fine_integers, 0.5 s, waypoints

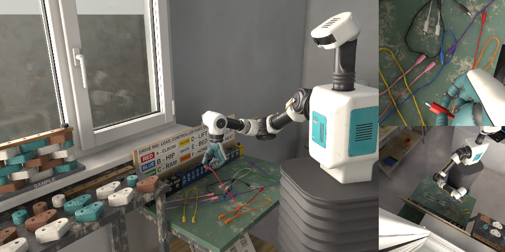R 405 -326 181, 62 22 -75, -72 -22 -66, 0, tips 16 36 105, 19 56 108, 6 45 63, -10 43 56, -22 42 51. Base. Camera 634 899 783, -12 -94 -30, -99 14 -4
40512,-32619,18142,-20182,14702,-5270,26,1617,3567,10514,1854,5645,10768,648,4539,6295,-1013,4268,5561,-2198,4215,5054,0,0,0

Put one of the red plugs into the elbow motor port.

51207,-31460,9364,-20194,12199,-7346,0,2013,5576,9227,2307,3682,9259,648,4449,6286,-1019,4264,5570,-2140,4165,5088,12,10,4
